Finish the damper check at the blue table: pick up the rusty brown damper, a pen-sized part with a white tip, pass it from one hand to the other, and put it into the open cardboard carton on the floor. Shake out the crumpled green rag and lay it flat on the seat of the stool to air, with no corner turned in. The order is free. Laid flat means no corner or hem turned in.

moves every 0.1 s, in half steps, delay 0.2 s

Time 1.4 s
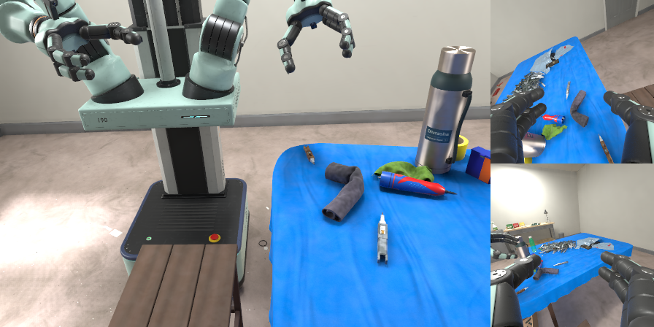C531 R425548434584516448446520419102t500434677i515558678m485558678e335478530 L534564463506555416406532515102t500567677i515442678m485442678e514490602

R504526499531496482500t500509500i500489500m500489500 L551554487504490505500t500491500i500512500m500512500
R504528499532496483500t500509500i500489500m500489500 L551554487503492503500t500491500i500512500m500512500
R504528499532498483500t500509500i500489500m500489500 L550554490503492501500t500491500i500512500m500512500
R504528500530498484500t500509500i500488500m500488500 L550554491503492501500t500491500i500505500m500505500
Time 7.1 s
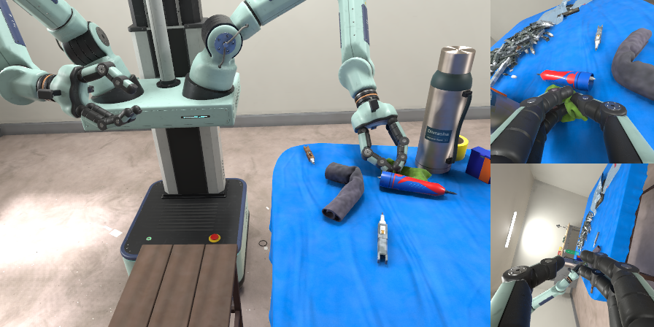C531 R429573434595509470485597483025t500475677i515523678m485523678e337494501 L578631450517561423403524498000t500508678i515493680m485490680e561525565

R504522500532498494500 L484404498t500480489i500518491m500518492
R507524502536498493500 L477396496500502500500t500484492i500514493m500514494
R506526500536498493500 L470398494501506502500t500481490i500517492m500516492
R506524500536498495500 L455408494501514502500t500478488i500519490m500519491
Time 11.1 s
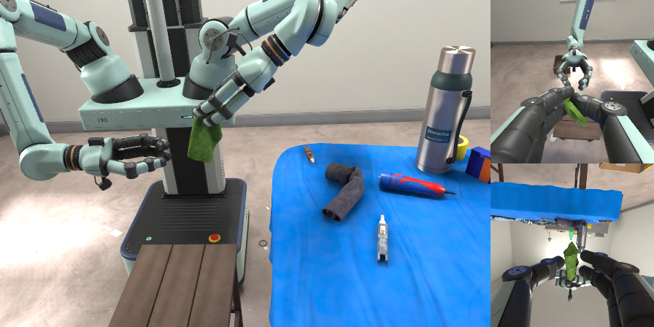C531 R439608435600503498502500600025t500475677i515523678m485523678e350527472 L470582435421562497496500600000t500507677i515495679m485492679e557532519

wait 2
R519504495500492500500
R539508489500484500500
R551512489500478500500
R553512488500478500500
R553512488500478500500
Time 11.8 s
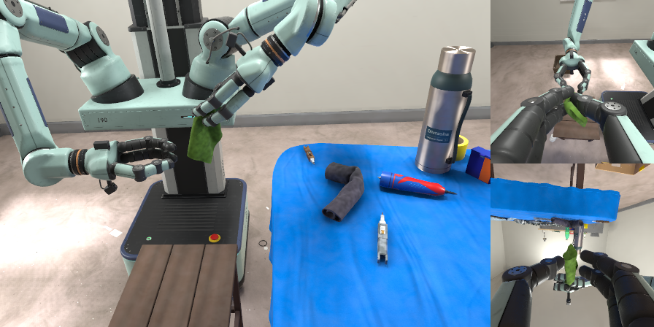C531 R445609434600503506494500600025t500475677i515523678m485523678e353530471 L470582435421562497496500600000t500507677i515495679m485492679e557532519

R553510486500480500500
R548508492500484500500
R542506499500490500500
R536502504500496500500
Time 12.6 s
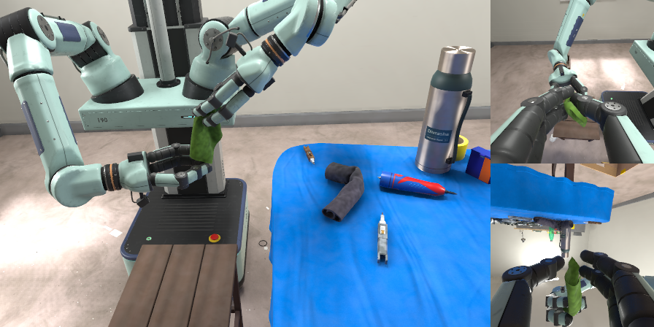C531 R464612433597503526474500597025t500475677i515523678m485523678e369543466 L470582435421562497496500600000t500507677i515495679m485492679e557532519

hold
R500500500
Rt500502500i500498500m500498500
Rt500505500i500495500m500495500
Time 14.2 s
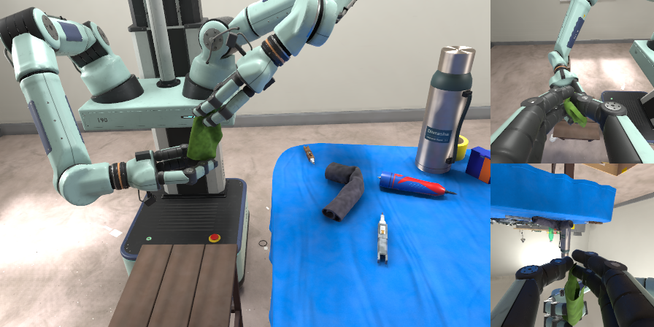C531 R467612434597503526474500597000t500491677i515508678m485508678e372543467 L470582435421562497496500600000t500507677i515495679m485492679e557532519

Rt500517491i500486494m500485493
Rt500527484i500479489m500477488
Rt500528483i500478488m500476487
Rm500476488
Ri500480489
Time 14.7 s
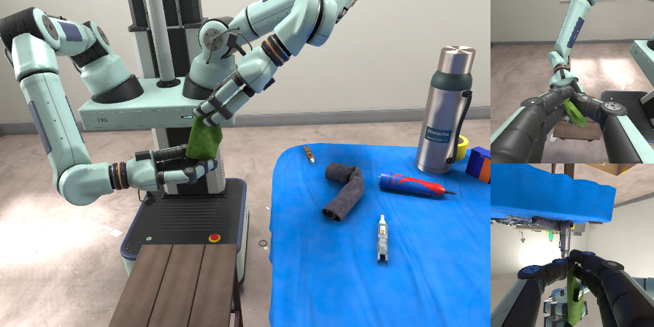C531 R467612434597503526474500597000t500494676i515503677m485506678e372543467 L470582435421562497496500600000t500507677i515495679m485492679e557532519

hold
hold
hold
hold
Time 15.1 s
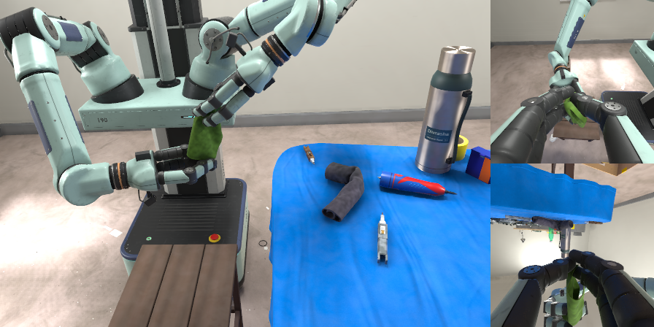C531 R467612434597503526474500597000t500495676i515503677m485505678e372543467 L470582435421562497496500600000t500507677i515495679m485492679e557532519

hold
hold
hold
hold
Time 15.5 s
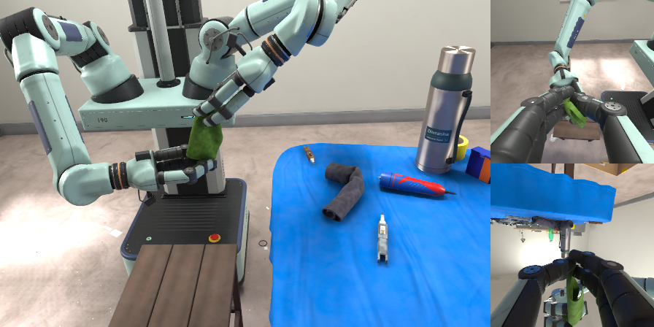C531 R467612434597503526474500597000t500495675i515503677m485505678e372543467 L470582435421562497496500600000t500507677i515495679m485492679e557532519

hold
hold
hold
hold
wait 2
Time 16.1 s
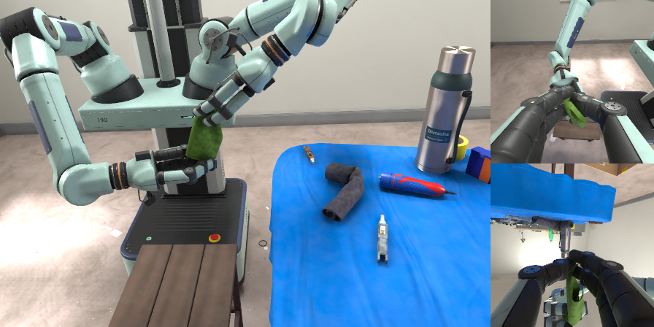C531 R467612434597503526474500597000t500495675i515503677m485505678e372543467 L470582435421562497496500600000t500507677i515495679m485492679e557532519

Rt500526485
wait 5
R497496499491500499500 L500502504
R497494497480498497500 L499502509
R497490497472498494500 L501502513
R496490495467498491500 L501502513
R496488495464498490500 L500502511
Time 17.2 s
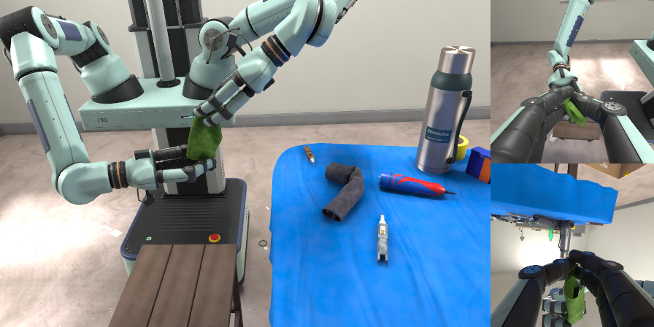C531 R466612433596504526474507596000t500496675i515503677m485505678e371542467 L470582436421562497496500600000t500507677i515494679m485492679e557532520

R496488495462496491500 L500502511
R496488495463496493500 L501502513
R493488494465498492500 L502502512
R494488496465498492500 L500502511
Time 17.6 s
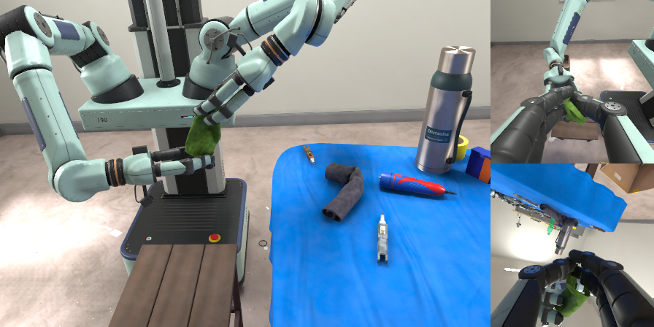C531 R466610433596505527473533590000t500496675i515503677m485505678e368542467 L470583438421562497496500600000t500507677i515495679m485492679e558531522

R494488496465498492500 L500502511
R496488495462498491500 L500502511
R496488495462498491500 L502502510
R495488493465496492500e494494502 L499502509
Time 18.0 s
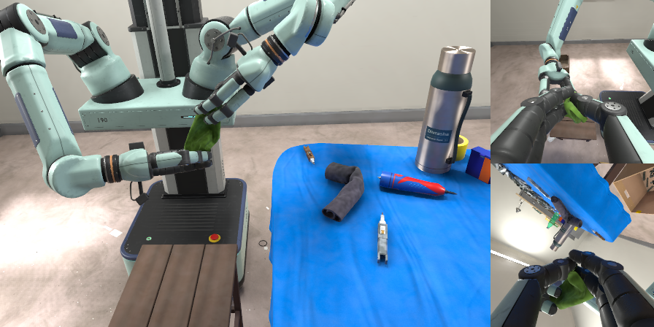C531 R464607431596506527474557578000t500496675i515503677m485505678e365540467 L470583440421562497496500600000t500507677i515495679m485492679e558531524

R496486495465496492500 L499502509i500513494m500513495
R496488495464498490500 L501502508t500495496i500504496m500505497
R494490496464498490500 L501502508t500511499i500489498m500491499
R494490496463498493500 L500500506t500521500i500480499m500481499
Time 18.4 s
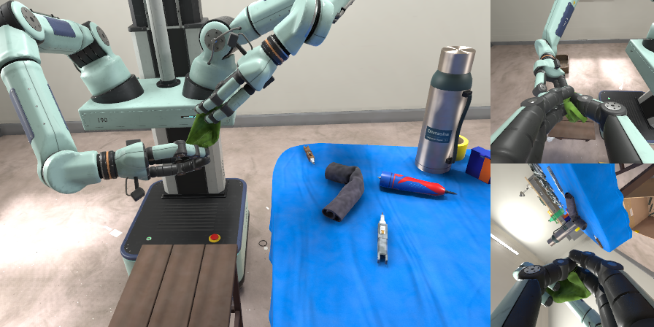C531 R464604430596508528477578559000t500496675i515503677m485505678e363539467 L470584442421562497496500600000t500507677i515494679m485492679e559531526

R496486495463498493500 L500500506t500523501i500477500m500479500
R496486495465498492500 L499502509t500514501i500485501m500486501
R496488495465496492500 L499502509i500493500
R494490496462496491500 L501502508m500499500
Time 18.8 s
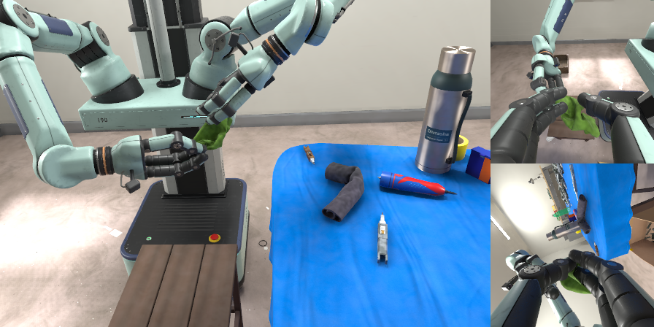C531 R463602429596509527482592535000t500496675i515503677m485505678e359538467 L470584444421562497496500600025t500525676i515478678m485477678e559530527

R494488496462498491500 L500500506
R495484498464498490500 L500500504
R496480500464496490500 L505500502
R492474501465494492500 L528498500
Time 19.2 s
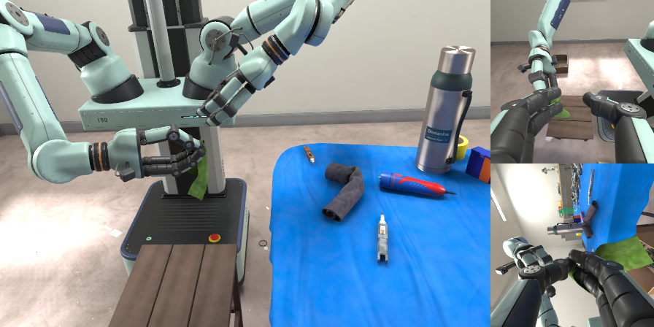C531 R462600428596510526487599508000t500496675i515503677m485505678e356537468 L470584446421562497496500600036t500530677i515471678m485472678e560530529

R491468504464494490500 L556494496
R492466507464494490500 L581492495501500502500
R492466507466494489500 L595494491500502504500t500498500i500502500m500502500
R490466508466494489500 L580504486500502517500t500499500i500501500m500501500
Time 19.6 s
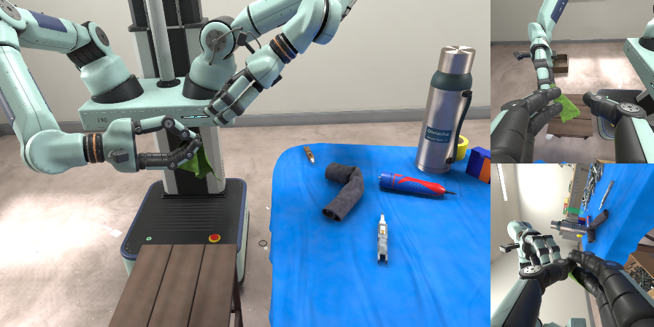C531 R460594428596510527494598481000t500496675i515503677m485505678e352535469 L476584446421562497496500600036t500530677i515471678m485472678e561531531

R490466508466494489500 L554516479501502530500t500493498i500505499m500505499
R491466505464494490500 L521528477501502536500t500498500i500501500m500501500
R492468507464492490500 L498530477499504537500t500498500i500501500m500501500
R490466506464492490500 L485530478499504537500t500492498i500506499m500506499
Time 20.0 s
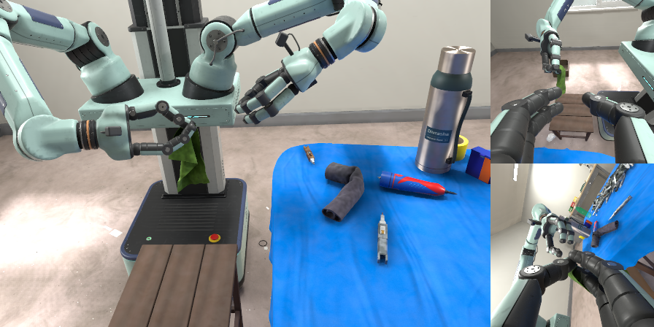C531 R458587430596510528503590457000t500496675i515503677m485505678e348531471 L493584443414552497497500600032t500528676i515473678m485473678e565541532

R490466506466494489500 L485530478499502537500t500500501i500501500m500501500
R492466507466494489500 L486532480500502539500t500502500
R492466507464492490500 L485530478500502539500t500504501e492596473
R492464507464492490500 L483528479501502536500e487572473
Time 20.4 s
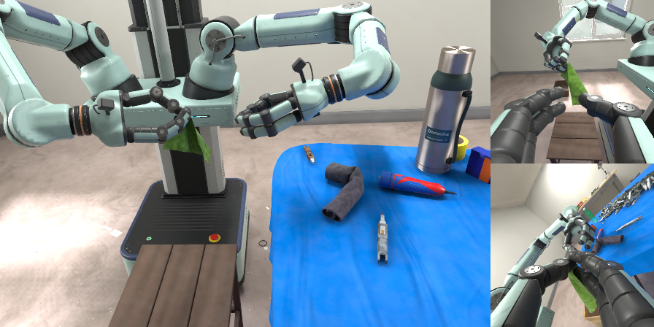C531 R456580431595511529511575435000t500496675i515503677m485505678e344528473 L491590438404526500500500600022t500522675i515477677m485477677e567563526

R490466506465494488500 L487528482500500532500e486554469
R490466506465494488500 L488520485499500526500e487542477
R490466506464494490500 L492514490501500519500e490530485
R493464509464492490500 L496506495
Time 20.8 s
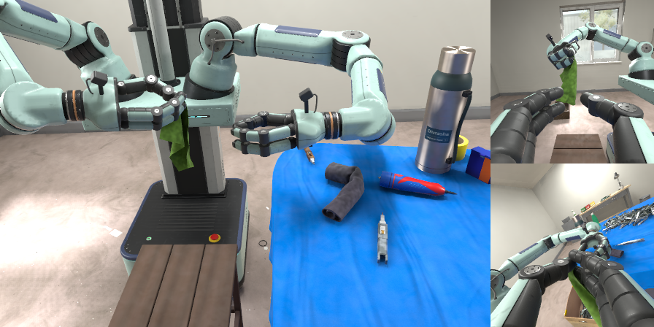C531 R455573433594512531520554418000t500496675i515503677m485505678e340525475 L488595434400500501501500600027t500526676i515475678m485476678e565579520

R490466508466494489500
R491468505466494489500
R492470507469494491500
R493476505476496492500 L500500500
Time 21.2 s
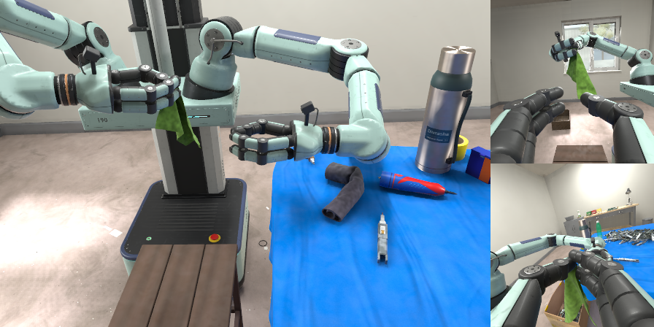C531 R453565435594513532527529408000t500496675i515503677m485505678e336522477 L487597432400491501502500600027t500526676i515475678m485476678e563583518

R494482502483496496500
hold
R501498502497500499500
hold
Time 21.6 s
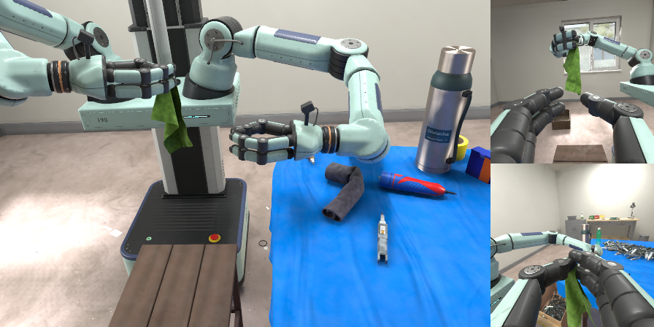C531 R451560436594514532531510406000t500496675i515503677m485505678e334521479 L487597432400492501501500600027t500526676i515475678m485476678e564583518

hold
hold
hold
hold
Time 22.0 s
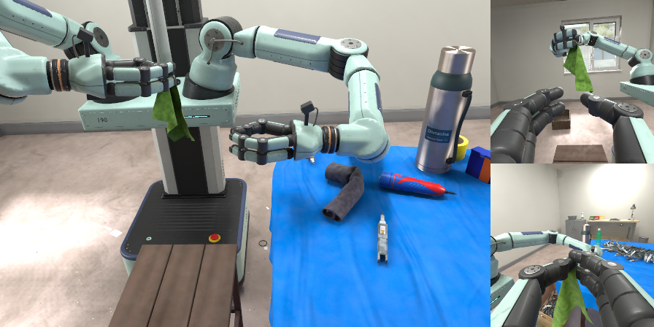C531 R451560436594514532531509405000t500496675i515503677m485505678e334521479 L487597432400492501501500600027t500526676i515475678m485476678e564583518

hold
hold
hold
hold
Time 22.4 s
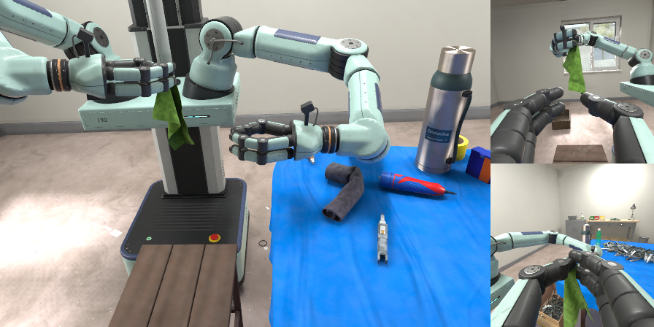C531 R451560436594514532531509405000t500496675i515503677m485505678e334521479 L487597432400492501501500600027t500526676i515475678m485476678e564583518

hold
hold
hold
hold
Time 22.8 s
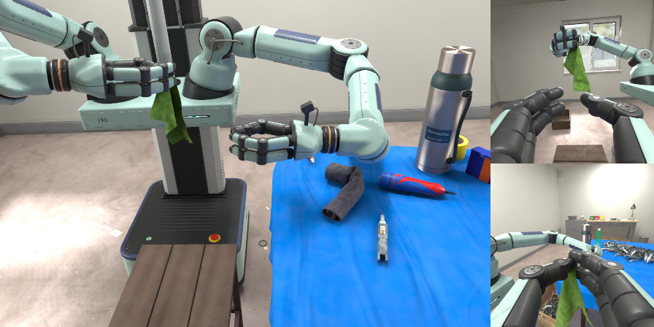C531 R451560436594514532531509405000t500496675i515503677m485505678e334521479 L487597432400492501501500600027t500526676i515475678m485476678e564583518

hold
hold
hold
hold
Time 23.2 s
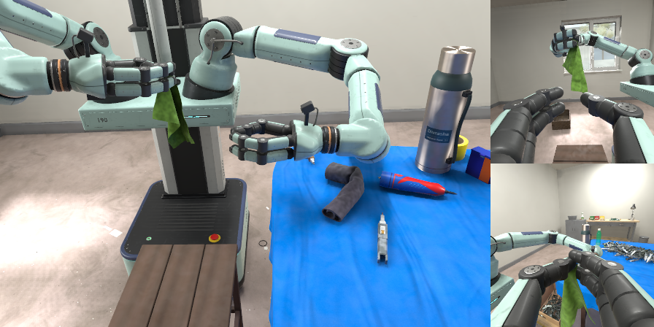C531 R451560436594514532531509405000t500496675i515503677m485505678e334521479 L487597432400492501501500600027t500526676i515475678m485476678e564583518

hold
hold
hold
hold
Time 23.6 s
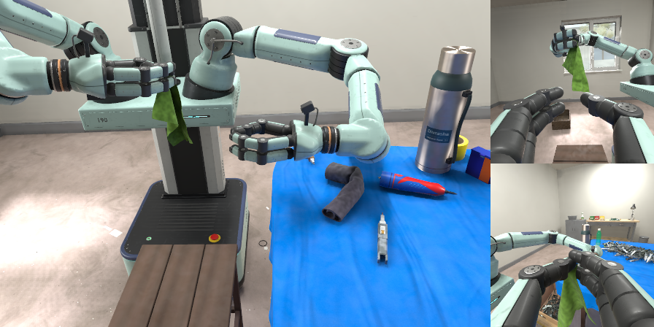C531 R451560436594514532531509405000t500496675i515503677m485505678e334521479 L487597432400492501501500600027t500526676i515475678m485476678e564583518

hold
hold
hold
hold
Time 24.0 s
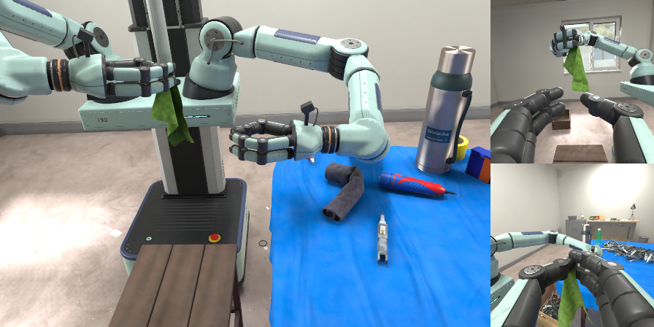C531 R451560436594514532531509405000t500496675i515503677m485505678e334521479 L487597432400492501501500600027t500526676i515475678m485476678e564583518

hold
hold
hold
hold
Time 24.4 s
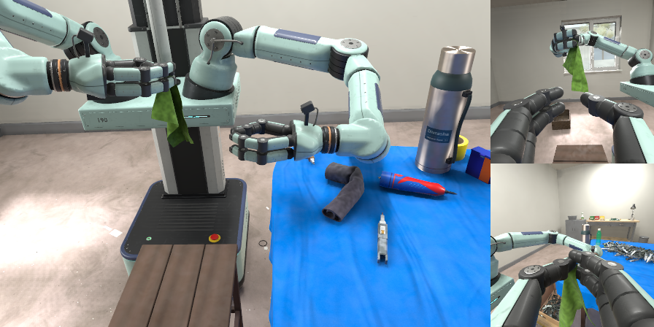C531 R451560436594514532531509405000t500496675i515503677m485505678e334521479 L487597432400492501501500600027t500526676i515475678m485476678e564583518

hold
hold
hold
hold
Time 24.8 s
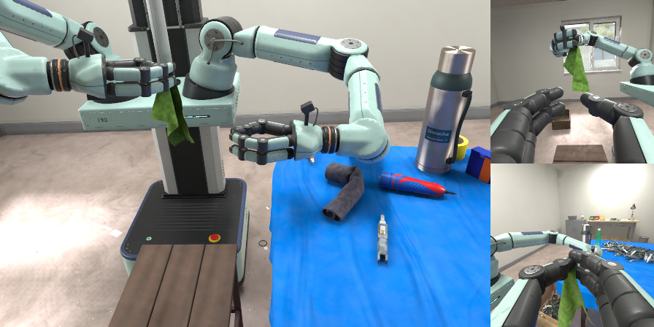C531 R451560436594514532531509405000t500496675i515503677m485505678e334521479 L487597432400492501501500600027t500526676i515475678m485476678e564583518

hold
hold
hold
hold
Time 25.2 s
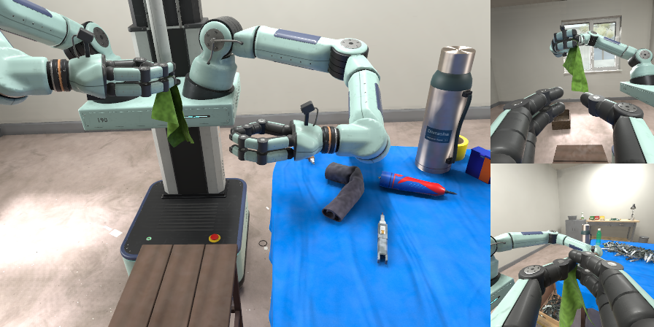C531 R451560436594514532531509405000t500496675i515503677m485505678e334521479 L487597432400492501501500600027t500526676i515475678m485476678e564583518

hold
hold
R501500504500490500500 L491502504498508501500
R504498509500480500500 L484502508500514500500e489490470
R508500514500472500500 L476504511500520500500e484480463
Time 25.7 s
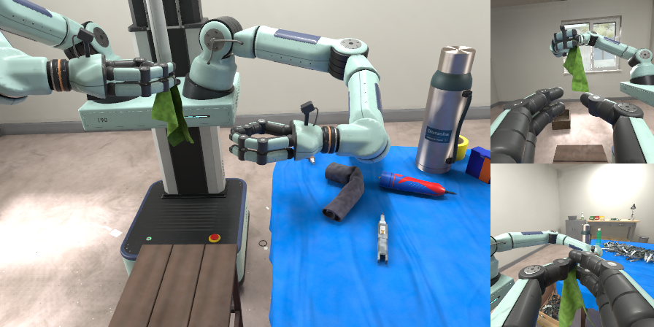C531 R451560436593514533532509406000t500496675i515503677m485505678e334521479 L486597432400492502502500600027t500526676i515475678m485476678e564583518

R507498519500468500500 L472504515500522500500e481488460
R509500518500468500500 L468506517500524500500e477500457
R508502516500468500500 L470506516500524500500e476504454
R506500515500474500500 L471504513500522500500
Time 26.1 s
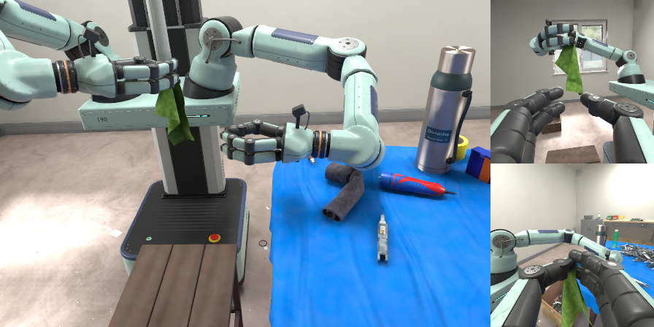C531 R452560440585514551551509414000t500496675i515503677m485505678e341526474 L481598436402491516516500599028t500526676i515475678m485476678e560581511

R504498511500482500500 L475504512500520500500
R502498506 L479502512500518500500
L484502508500512500500
L491502504500506500500
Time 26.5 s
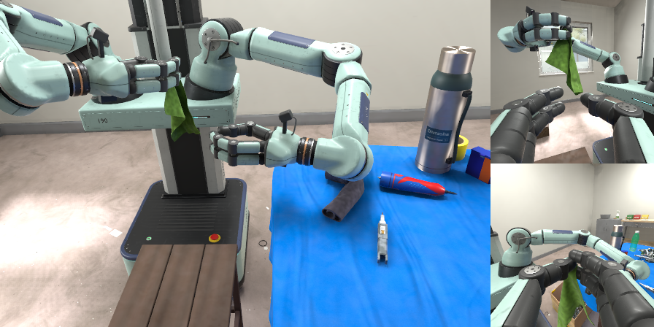C531 R453560443575514564564509423000t500496675i515503677m485505678e350534470 L476599439405491531532500595028t500526676i515475678m485476678e556582503

hold
hold
hold
hold
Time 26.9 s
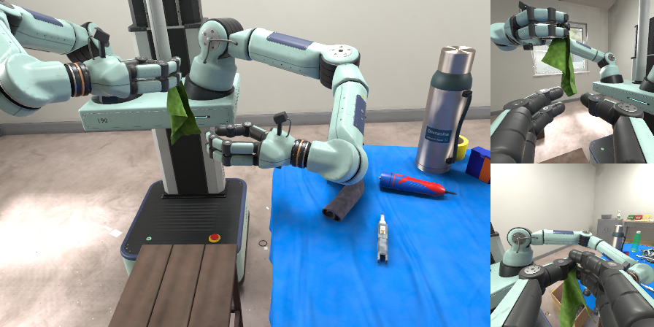C531 R453560442575514565564509424000t500496675i515503677m485505678e351534469 L474599440407491535536500593028t500526676i515475678m485476678e554583500

hold
hold
hold
hold
